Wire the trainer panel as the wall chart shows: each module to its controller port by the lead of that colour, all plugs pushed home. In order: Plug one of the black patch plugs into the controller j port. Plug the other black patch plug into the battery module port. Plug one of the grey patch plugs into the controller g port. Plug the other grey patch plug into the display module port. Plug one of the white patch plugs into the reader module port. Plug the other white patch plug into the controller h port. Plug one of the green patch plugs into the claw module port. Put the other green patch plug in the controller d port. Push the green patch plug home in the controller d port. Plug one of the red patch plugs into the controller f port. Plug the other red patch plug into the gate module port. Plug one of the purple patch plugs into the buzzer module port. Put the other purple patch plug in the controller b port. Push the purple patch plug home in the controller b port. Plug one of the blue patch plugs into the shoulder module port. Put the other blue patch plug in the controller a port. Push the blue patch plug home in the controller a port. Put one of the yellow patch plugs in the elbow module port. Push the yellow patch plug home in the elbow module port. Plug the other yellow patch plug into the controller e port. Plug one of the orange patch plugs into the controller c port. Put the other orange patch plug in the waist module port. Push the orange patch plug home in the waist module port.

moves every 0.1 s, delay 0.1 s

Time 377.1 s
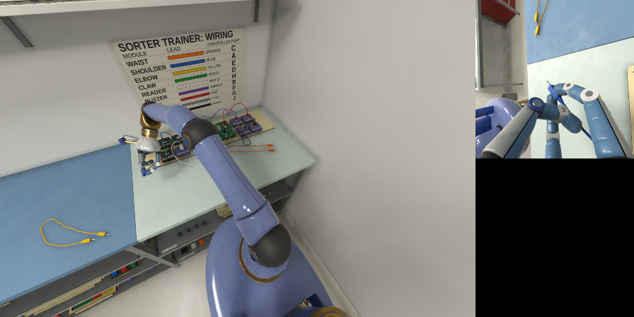C550 R404635347482576437520565573017t500528600i510501643m490500644e474575333

R507473517519496495500
R508474516519496495500
R508475518519496495500
R507477520519497495500
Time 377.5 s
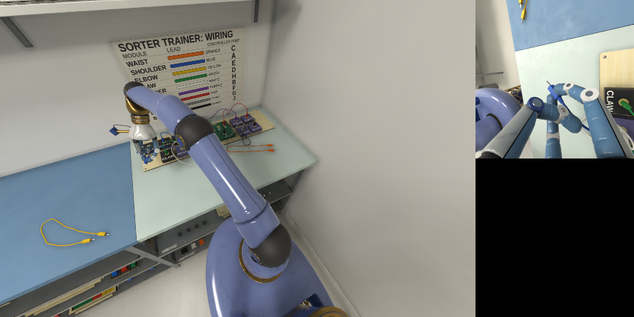C550 R407624355491591459520542589016t500528600i510501643m490500644e473568326

R507479521519497495500
R508479521519496495500
R509481523520496495500
R511482524520496495500
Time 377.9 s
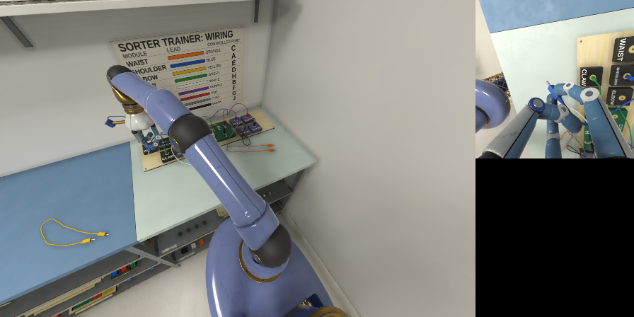C550 R411615364499599485517515597017t500528600i510501643m490500644e472564321

R512484525520497496500
R512485527520497496500
R512486528520496496500
R512489527520496496500
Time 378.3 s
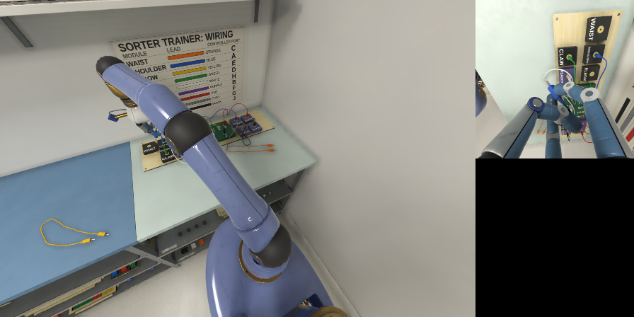C550 R416608376504599513512487598017t500528600i510501643m490500644e474558316

R512490527520497497500
R512490528520497497500
R512492528520497497500
R511495528520496497500
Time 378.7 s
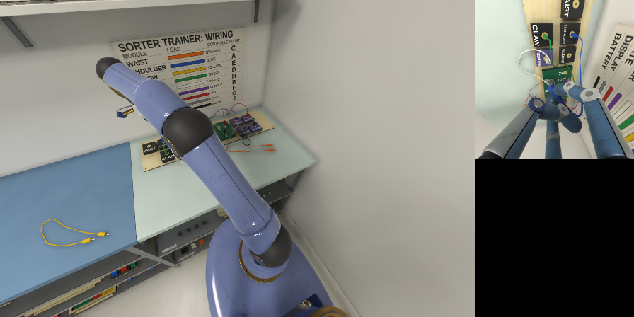C550 R421603388507591540507460591016t500528600i510501643m490500644e477553310

R512496528520496497500
R514496531519497498500
R517497537516498498500
R520497545511498499500
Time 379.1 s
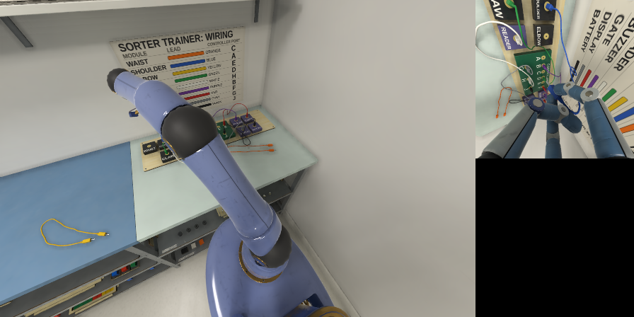C550 R426601401508577563501437577017t500528600i510501643m490500644e479549305

R522498550506499499500
R523499552
R522502552
R521506551
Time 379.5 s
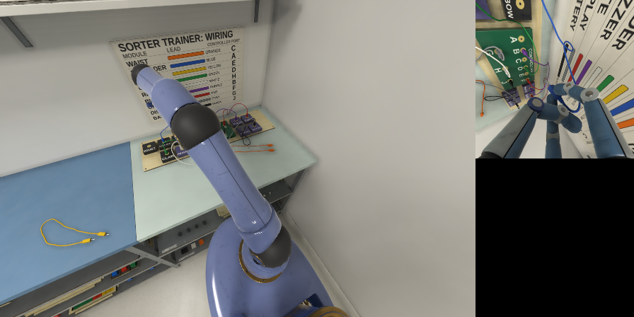C550 R435599422509572568500431573016t500528600i510501643m490500644e480552313

R521512549
R519520542
R508529517
R494536489
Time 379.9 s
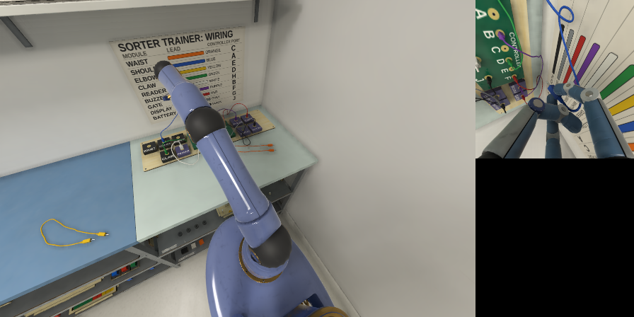C550 R443606440509572568500431573017t500528600i510501643m490500644e480564327

R485537470
R484538465
R485540468
R487544474
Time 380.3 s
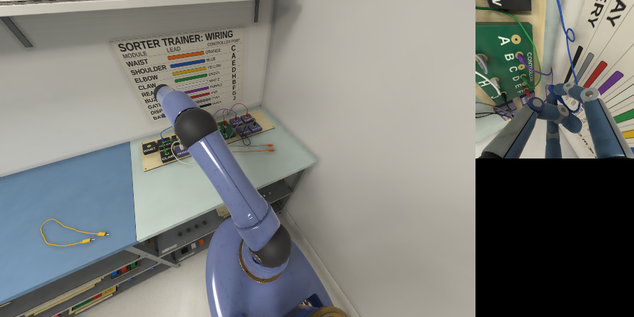C550 R437621429508572569500431572017t500528600i510501643m490500644e477560321

R492551484
R495552493
R496540501
R496523505
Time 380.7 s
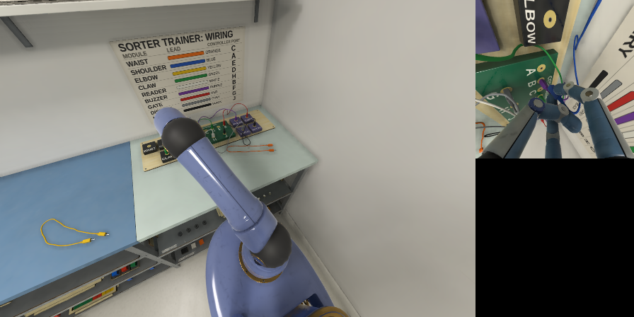C550 R434642423508572569500431572016t500528600i510501643m490500644e470563317

R498510505
hold
hold
hold
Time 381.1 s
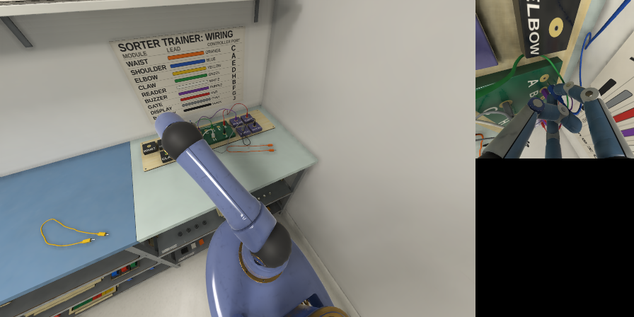C550 R433646425508572569500431572017t500528600i510501643m490500644e467568319

hold
Rt500500501i488498495m512498494
Rt500500502i486497491m515497491
hold
Rt500500499m515497492
Rt500500498i486498493m515499493
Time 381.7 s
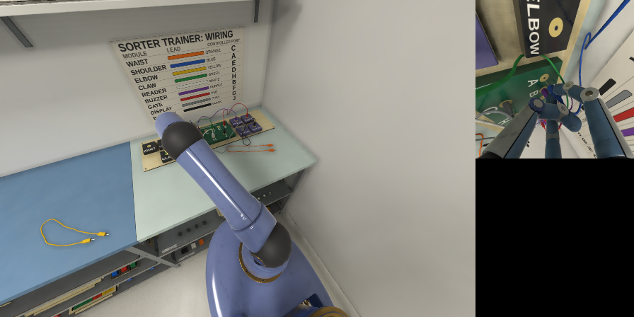C550 R433646425508572569500431572016t500528601i510500642m490499643e467568319

hold
hold
hold
hold
R503502504499500501500
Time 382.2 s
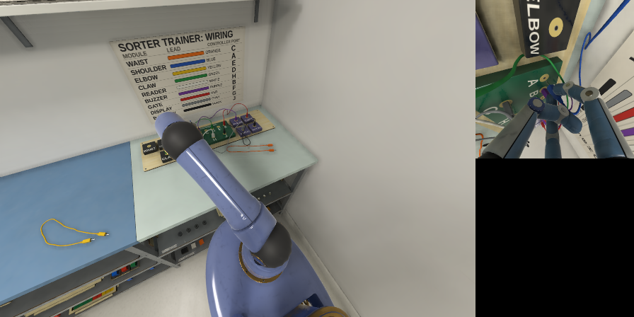C550 R433646425508572569500431572016t500528599i510500642m490499644e467568319

R504503506498500501500
R504502505
hold
hold
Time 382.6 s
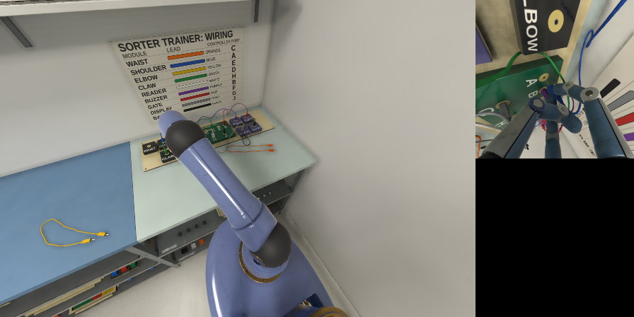C550 R434647427508573568500432574016t500528600i510500642m490499644e469568321

hold
R499501501
R499502501
hold
R500501500
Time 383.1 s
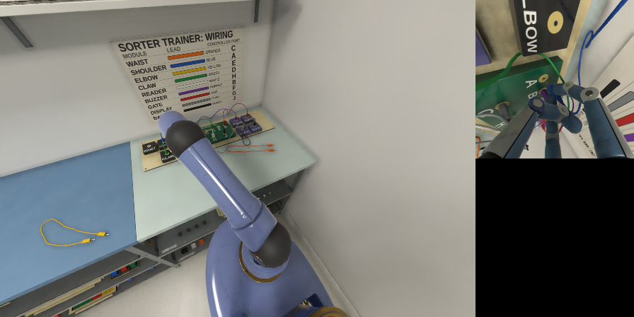C550 R434647427508573568500432574016t500528599i510500642m490499644e469569322

R500502500
R501504501
R501504501
R501504500
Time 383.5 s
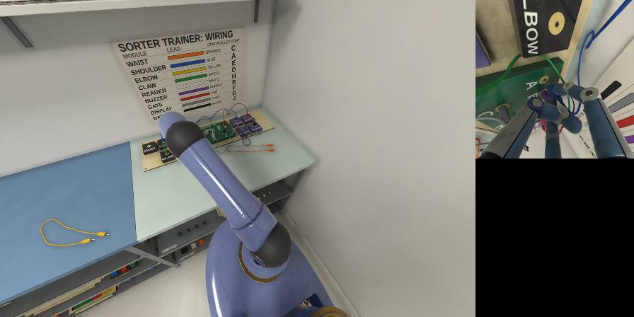C550 R434648427507573568500432573016t500528599i510500642m490499644e468569322

hold
R500503500
hold
hold
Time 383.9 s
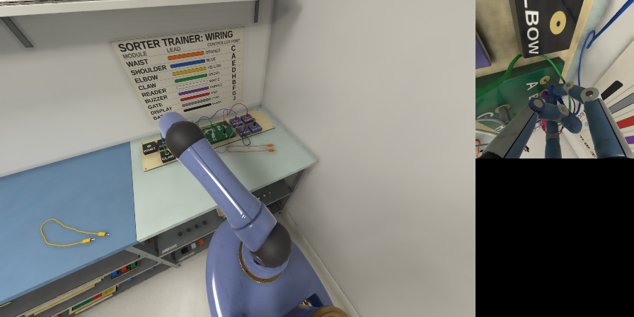C550 R434649427507573568501432573016t500528599i510501642m490500644e468569322

hold
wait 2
R501500500
R501497500
R500495499
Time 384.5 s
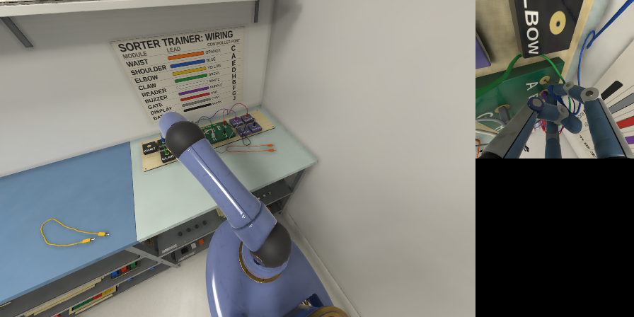C550 R434648427507573568500432573016t500528599i510501642m490500644e468569322

R498495498501500499500
R498497498
hold
hold
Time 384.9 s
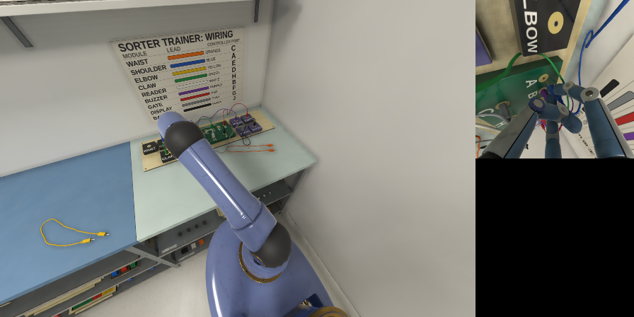C550 R434647427508573568500432573016t500528599i510500642m490499644e468569321

R499500499
R499501498499500500500
R499501498
R500501499
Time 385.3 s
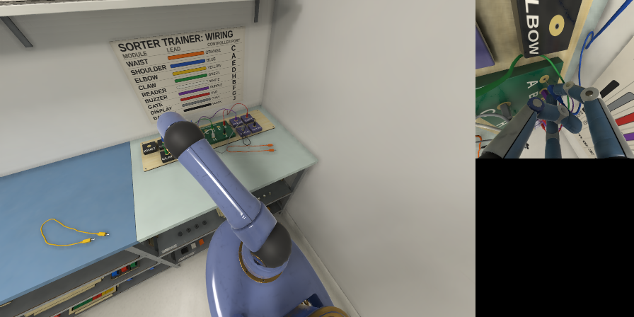C550 R434647426508573568500432573016t500528599i510500642m490499644e468569321

R499503499
R500504500
R500504500
R501504499
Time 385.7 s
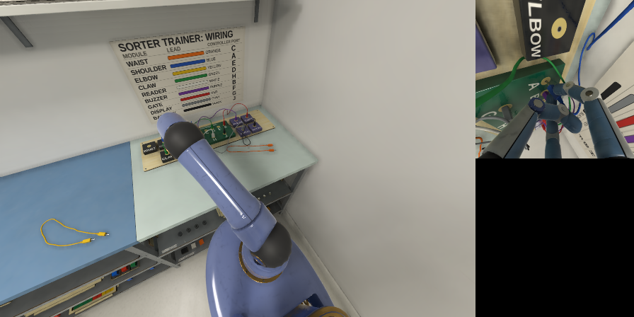C550 R433649426508573568500432573016t500528600i510500642m490500644e468569321

hold
hold
hold
Rt500500501i485497492m515497492
hold
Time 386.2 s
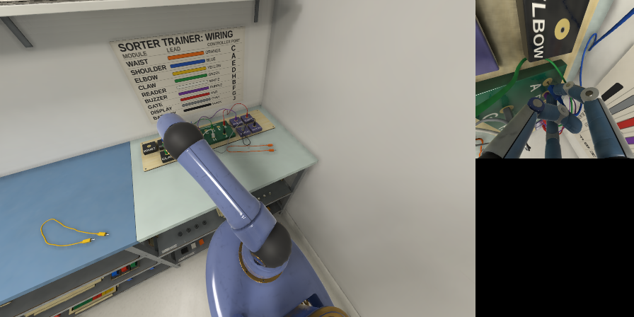C550 R433649426508573568500432573016t500528599i510500642m490500644e467569321

Rt500500502
hold
hold
Rt500500498i486497492m515498492
hold
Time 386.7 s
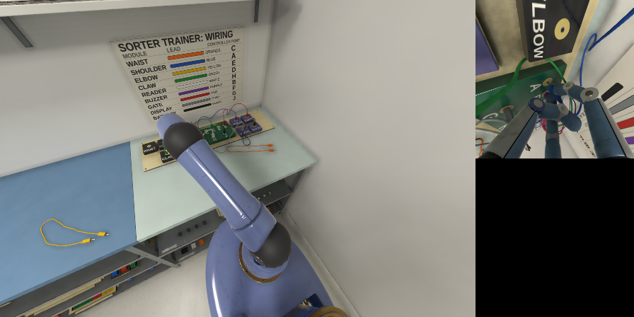C550 R433649426508573568500432573016t500528600i510500642m490499644e467569321

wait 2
R500497501
R500494501499500500500
R499492500496500501500
R498494499493500502500
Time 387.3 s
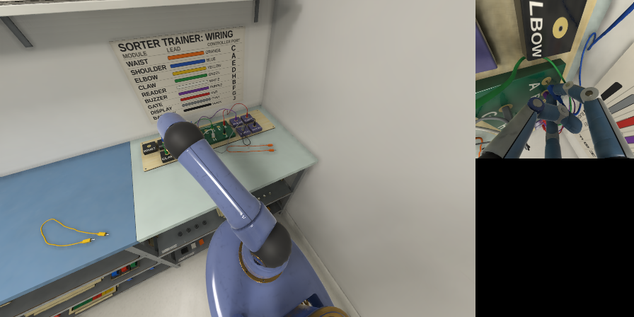C550 R434648426508574567500433574016t500528599i510500642m490499644e468569321

R499496500494500502500
hold
hold
hold
